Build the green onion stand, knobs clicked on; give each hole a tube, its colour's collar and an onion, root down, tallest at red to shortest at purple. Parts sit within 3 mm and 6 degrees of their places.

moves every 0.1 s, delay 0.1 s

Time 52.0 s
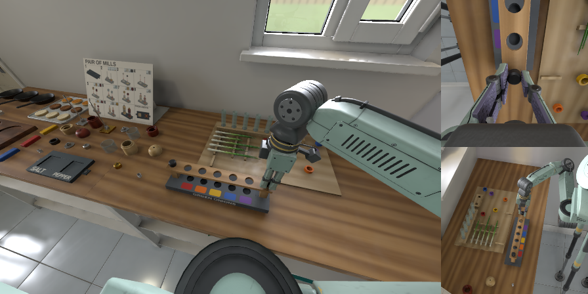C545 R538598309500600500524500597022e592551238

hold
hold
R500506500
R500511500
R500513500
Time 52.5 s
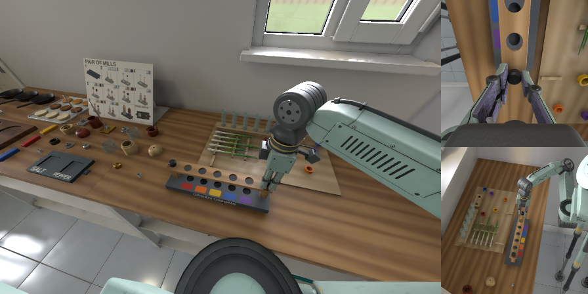C545 R538600309500600500524500597022e593552238

R500516500
R500517500
hold
hold
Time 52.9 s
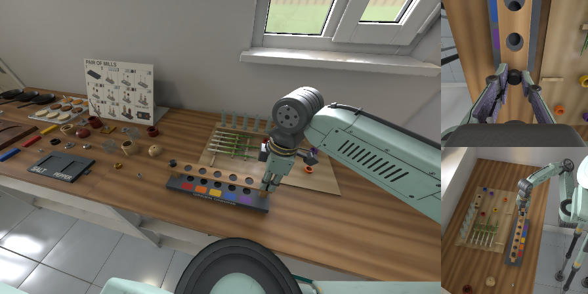C545 R538601309500600500524500597022e593553239

R500505501e499499499
R500497501e498495499
R500495500
hold
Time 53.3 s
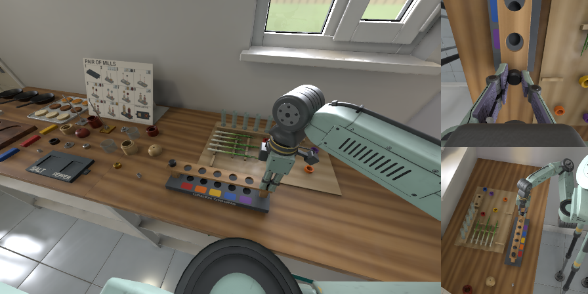C545 R538600309500600500524500597022e592551238

R500498500
hold
hold
R500502500
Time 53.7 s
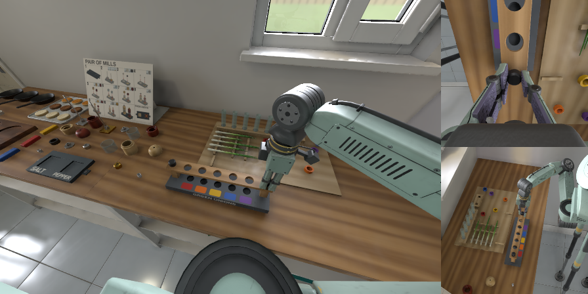C545 R538599309500600500524500597022e592551238

R500504500
hold
R500501500500500500511
hold
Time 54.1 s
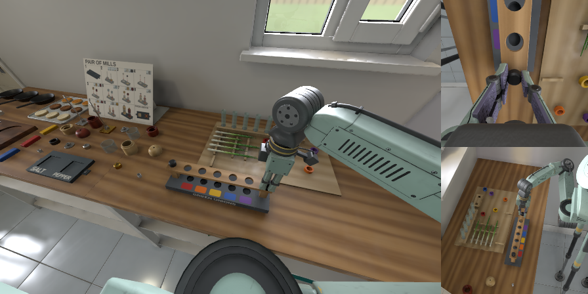C545 R538601309500600500524500597022e592552238

hold
hold
R500498500500500500511
R500487500
